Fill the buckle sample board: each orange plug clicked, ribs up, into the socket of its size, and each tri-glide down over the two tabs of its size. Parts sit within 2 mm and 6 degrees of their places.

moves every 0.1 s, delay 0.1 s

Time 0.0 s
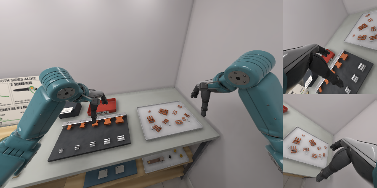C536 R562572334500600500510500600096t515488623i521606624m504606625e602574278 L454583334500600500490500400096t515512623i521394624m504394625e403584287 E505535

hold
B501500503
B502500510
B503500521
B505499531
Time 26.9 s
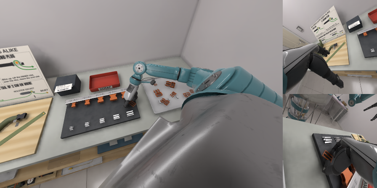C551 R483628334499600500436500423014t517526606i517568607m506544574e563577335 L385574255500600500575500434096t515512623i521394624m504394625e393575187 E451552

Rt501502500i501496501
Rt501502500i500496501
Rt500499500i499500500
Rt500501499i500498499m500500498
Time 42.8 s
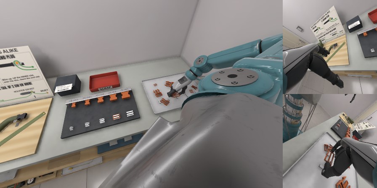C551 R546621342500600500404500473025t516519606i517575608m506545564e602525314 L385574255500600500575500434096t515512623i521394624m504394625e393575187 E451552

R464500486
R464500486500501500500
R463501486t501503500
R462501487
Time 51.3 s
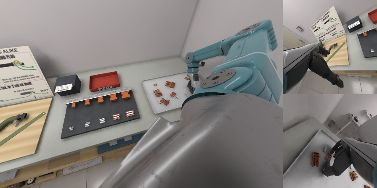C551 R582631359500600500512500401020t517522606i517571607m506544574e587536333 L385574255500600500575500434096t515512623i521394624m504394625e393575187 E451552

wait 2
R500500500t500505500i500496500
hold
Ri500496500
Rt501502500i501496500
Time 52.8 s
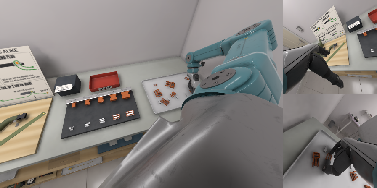C551 R582631359500600500512500401012t517527606i517565607m506544570e587536333 L385574255500600500575500434096t515512623i521394624m504394625e393575187 E451552

R500499500
R500497500
R500493500t500501499
R499491501500501500500
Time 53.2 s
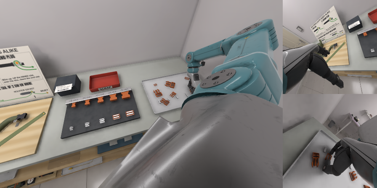C551 R582629359500600500512500401012t517527607i517565608m506544569e588535333 L385574255500600500575500434096t515512623i521394624m504394625e393575187 E451552

R498492500500506500500t500500499m500500501
R497496497500513500500
R497498495500517500500
R495499494500518500500
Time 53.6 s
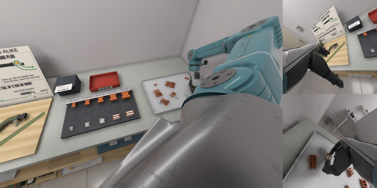C551 R581627358500600500496500400012t517527606i517565608m506544570e589533332 L385574255500600500575500434096t515512623i521394624m504394625e393575187 E451552

R492499493500519501500e505498495
R491499492500519501500 Le500500501
R490500492499518500500
R490500492500518500500e505495495
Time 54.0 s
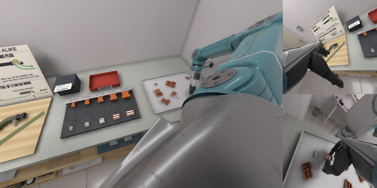C552 R580627354500600500469500405012t517527606i518565608m506544570e593531329 L388575253500600500575500434096t515512623i521394624m504394625e397576185 E451552

R489502492500518500500
R488500494500518500500
R491500494500518501500
R493501495500516501500
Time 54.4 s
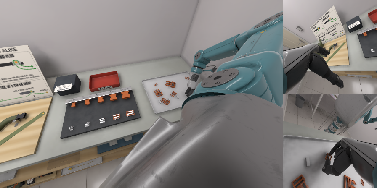C551 R573626352500600500444500417012t517527606i518565608m506544570e593528327 L385573255500600500575500434096t515512623i521394624m504394625e393575187 E451552

R495502498500512500500
R496505500500508500500
R498505500500504500500
hold
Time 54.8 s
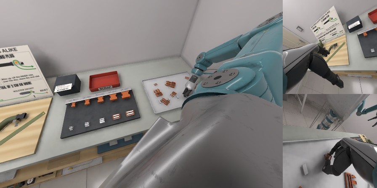C551 R571628351500600500433500426012t517527606i518565608m506544570e593527327 L385573255500600500575500434096t515512623i521394624m504394625e393575187 E451552

hold
hold
R500501500
R500502499m500500501
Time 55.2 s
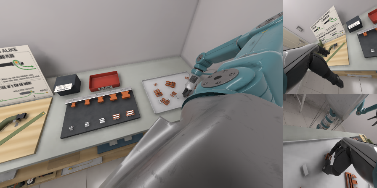C551 R571628351500600500433500426012t517527606i518565608m506544570e593528327 L385573255500600500575500434096t515512623i521394624m504394625e393575187 E451552

R500503499
R500504499
R500504500m500500501
R501504500i500499500
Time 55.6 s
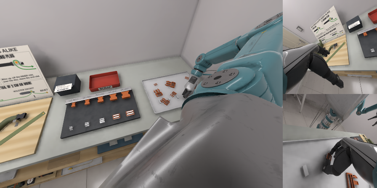C551 R571629351500600500433500426012t517527606i518565608m506544571e593528327 L385573255500600500575500434096t515512623i521394624m504394625e393575187 E451552

Rt500500501m500500501
hold
Rm500500501
Rt500505500i500495500m500500503
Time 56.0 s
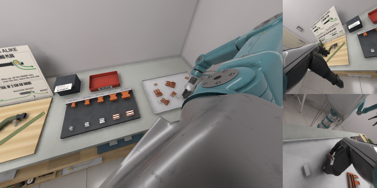C551 R571630351500600500433500426012t517527607i518564608m506543571e593529327 L385573255500600500575500434096t515512623i521394624m504394625e393575187 E451552

hold
Rt500505500
Rt500499500i501495500
Rt500499499i500499499
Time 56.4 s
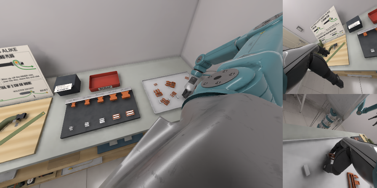C551 R571630351500600500433500426006t518531607i518560608m506543574e593528327 L385573255500600500575500434096t515512623i521394624m504394625e393575187 E451552

Ri500500499m500500499
R500500501
Ri500499500
Ri500499500m500500499
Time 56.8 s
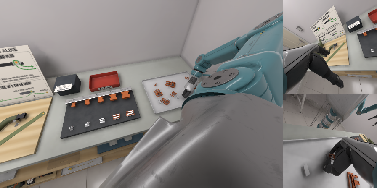C551 R571630351500600500433500426007t518530606i518560607m506543573e593529327 L385573255500600500575500434096t515512623i521394624m504394625e393575187 E451552

hold
hold
hold
hold
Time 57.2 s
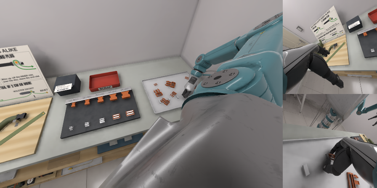C551 R571630351500600500433500426007t518530606i518560608m506543572e593529327 L385573255500600500575500434096t515512623i521394624m504394625e393575187 E451552

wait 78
Rt499497501i499505500
Rt499491502i498512500m500500501
Rt499490501i498515500m500500502
Rt500491501
Rt499496499
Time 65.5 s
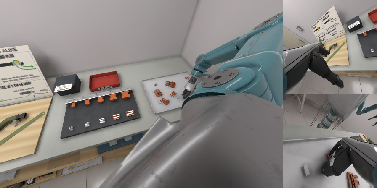C551 R571630351500600500433500426024t517520607i516574608m506543574e593529327 L385573255500600500575500434096t515512623i521394624m504394625e393575187 E451552

hold
Rt500500499
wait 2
R500498500
R500495500
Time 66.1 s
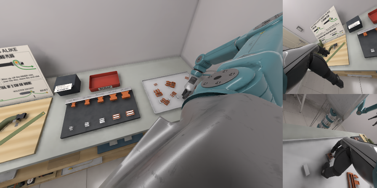C551 R571630351500600500433500426026t516518606i516575608m506543574e593528327 L385573255500600500575500434096t515512623i521394624m504394625e393575187 E451552

R500492500
R501490500
R501493500500495500500
R500497499500490500500
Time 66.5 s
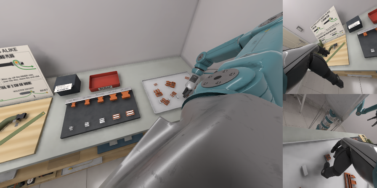C551 R572626351500600500435500424026t516518606i516575608m506543574e594526326 L385573255500600500575500434096t515512623i521394624m504394625e393575187 E451552

R499499499500486500500
R498499499500484500500
R498500499500483500500
R498500498500483500500
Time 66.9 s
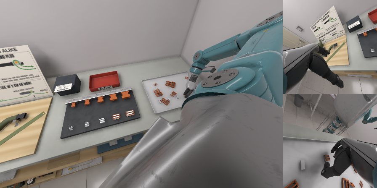C551 R571626351500600500454500411026t516518606i516575608m506543574e593528327 L385573255500600500575500434096t515512623i521394624m504394625e393575187 E451552

R497500498500483500500
R497500498500483500500
R497500498499483500500
R497500498499483500500
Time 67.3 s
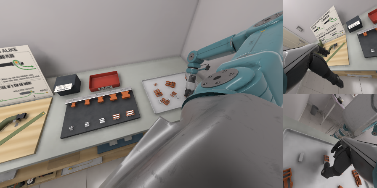C551 R570626350500600500479500402026t516518606i516575608m506543574e591529329 L385573255500600500575500434096t515512623i521394624m504394625e393575187 E451552

R498500498500483500500
R499500499500483500500
R498501499500483500500
R498501499500483500500
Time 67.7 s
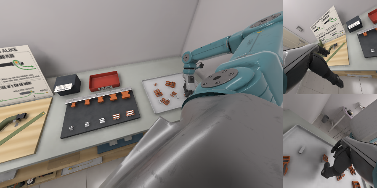C551 R569626349500600500504500400026t516518606i516575608m506543574e590530330 L385573255500600500575500434096t515512623i521394624m504394625e393575187 E451552

R499501500500485500500
R500502500500488499500
R500503500500491499500
R499504501500495500500
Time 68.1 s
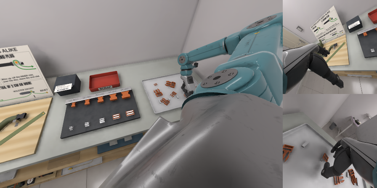C551 R569627349500600500523500403026t516518606i516575608m506543574e589532331 L385573255500600500575500434096t515512623i521394624m504394625e393575187 E451552

hold
R500501500
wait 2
R500501500t500503500i500497500
R501502499t500502499i500498499
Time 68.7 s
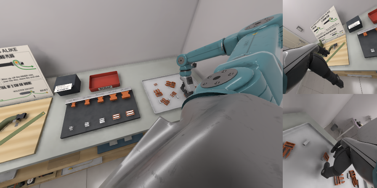C551 R568627349500600500525500403026t516519606i516575608m506543574e589532331 L385573255500600500575500434096t515512623i521394624m504394625e393575187 E451552

R501503499t500509498i501491497m500500498
R501504500t500503500i500497500m500501500
R500504500t500504499i501494499m500500499
R500504500t500496501i500502502m500500501
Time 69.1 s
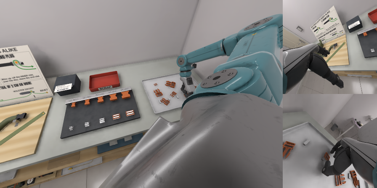C551 R569629349500600500525500403017t516524606i517569607m506544574e589533332 L385573255500600500575500434096t515512623i521394624m504394625e393575187 E451552

R500503500t501500500i500498500
R500502500t500499501i499502501
hold
hold
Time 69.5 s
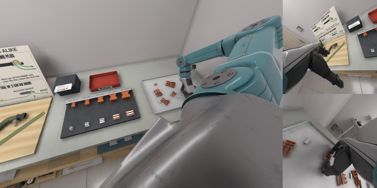C551 R569630349500600500525500403018t517524606i517569607m506544574e588533332 L385573255500600500575500434096t515512623i521394624m504394625e393575187 E451552

Ri500501500
hold
hold
Rt501505500i501495500
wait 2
Ri500495500
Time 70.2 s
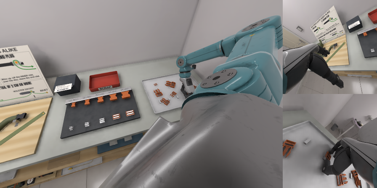C551 R569630349500600500525500403013t517527606i518566608m506544574e588533332 L385573255500600500575500434096t515512623i521394624m504394625e393575187 E451552

Rt500501500i500495500
Rt500502500i500495500
Rt500503500i501495500
Rt500499500i500499500
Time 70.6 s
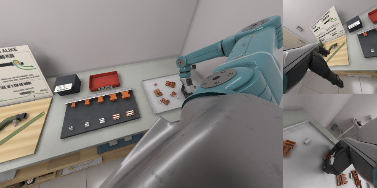C551 R569630349500600500525500403008t517529607i518561608m506544574e588533332 L385573255500600500575500434096t515512623i521394624m504394625e393575187 E451552

Rt500500499i500499499m500500498
R500501500t500501499m500500497
Rt500503499i500497499m500500497
Rm500500497
Rm500500497
hold
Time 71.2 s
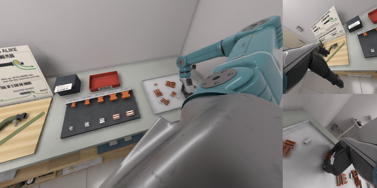C551 R569630349500600500525500403007t517530606i518561608m506544570e588533332 L385573255500600500575500434096t515512623i521394624m504394625e393575187 E451552

hold
R500498500
R501496500
R501494500
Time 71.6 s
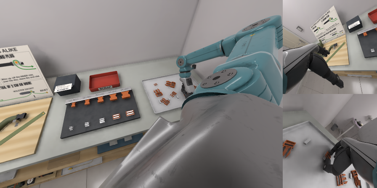C551 R569629349500600500525500403007t517530606i518561608m506544569e589533332 L385573255500600500575500434096t515512623i521394624m504394625e393575187 E451552

R501493500
R500493500
R500494501
hold
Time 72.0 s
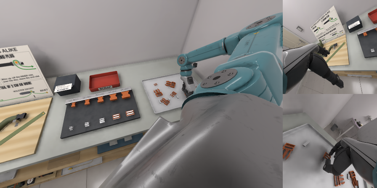C551 R569626349500600500525500403007t517530606i518561608m506544569e589531331 L385573255500600500575500434096t515512623i521394624m504394625e393575187 E451552

R500499500
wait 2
R501501501
R503503502
R503504502
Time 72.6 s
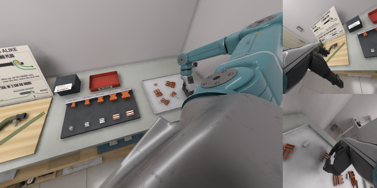C551 R569626349500600500525500403007t517530607i518561608m506544569e589531331 L385573255500600500575500434096t515512623i521394624m504394625e393575187 E451552

R502504502
R501504501
R500503500
hold
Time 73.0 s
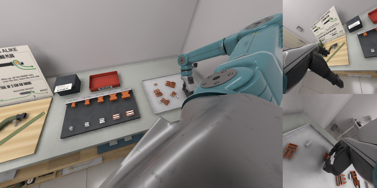C551 R570628350500600499525499403007t518530607i518561608m506544569e589532331 L385573255500600500575500434096t515512623i521394624m504394625e393575187 E451552

hold
hold
Rt500501500i500499500
Rt500499500i500501500
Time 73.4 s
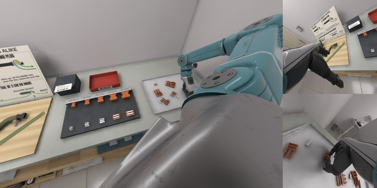C551 R570628350500600500525500403007t518530606i518561608m506544569e589532331 L385573255500600500575500434096t515512623i521394624m504394625e393575187 E451552

Rt500498500i500502500
Rt500497501i500503500
Rt499494501i499507500m500500502
Rt499490500i499511499m500500504
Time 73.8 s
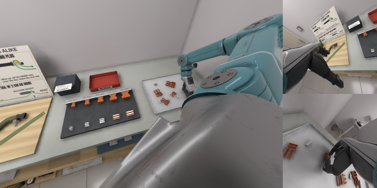C551 R570628350500600500525500403010t517528607i518564608m506544569e589532331 L385573255500600500575500434096t515512623i521394624m504394625e393575187 E451552

Rt498489501i498512499m500500504
Rt499493500m500500503
Rm500500502
Rt500499499
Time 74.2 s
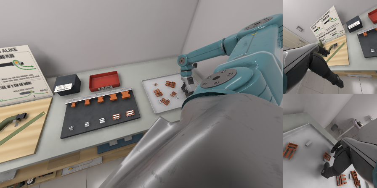C551 R570628350500600500525500403027t516517608i516576608m506543573e589532331 L385573255500600500575500434096t515512623i521394624m504394625e393575187 E451552

hold
hold
hold
R500500500500502500500
R501500501500505500500
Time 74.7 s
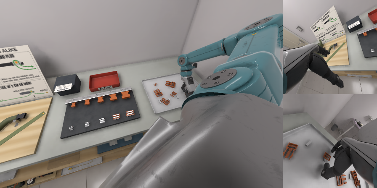C551 R570628350500600500524500403028t516517607i516577608m506543574e589532331 L385573255500600500575500434096t515512623i521394624m504394625e393575187 E451552

R502501501500510500500
R502501501500513500500
R501500501500516500500
R501499501500518500500
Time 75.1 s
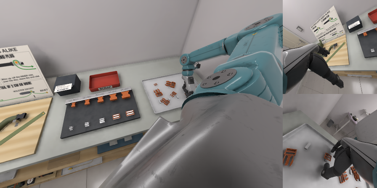C551 R571628350500600500505500400028t516517607i516577608m506543574e589532331 L385573255500600500575500434096t515512623i521394624m504394625e393575187 E451552

R502499500500518500500
R502500500500518500500
R501500500500518500500
R501499500501518500500
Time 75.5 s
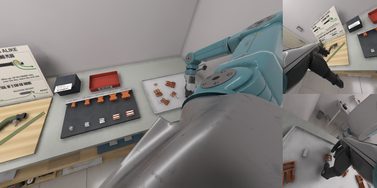C551 R571628351500600500478500402028t516517607i516577608m506543574e590530330 L385573255500600500575500434096t515512623i521394624m504394625e393575187 E451552

R501499500500518500500
R500500501500518500500
R500501501500518500500
R500501500500518501500
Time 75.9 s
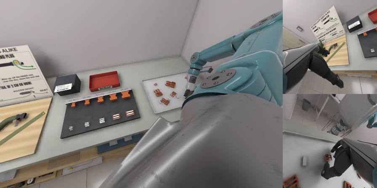C551 R572628351500600500452500412028t516517607i516577608m506543574e592529329 L385573255500600500575500434096t515512623i521394624m504394625e393575187 E451552

R501501500500518501500
R501501501500518500500
R501501501500518500500
R500501501500518500500
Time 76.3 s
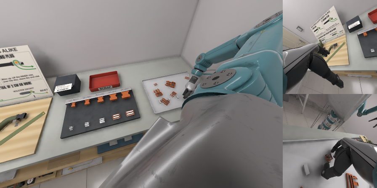C551 R572629351500600500430500428028t516517607i516577608m506543574e593527327 L385573255500600500575500434096t515512623i521394624m504394625e393575187 E451552

R499501501500518500500e508498492
R500501500500518500500
R500502500501518500500e509500489
R500503499500518500500
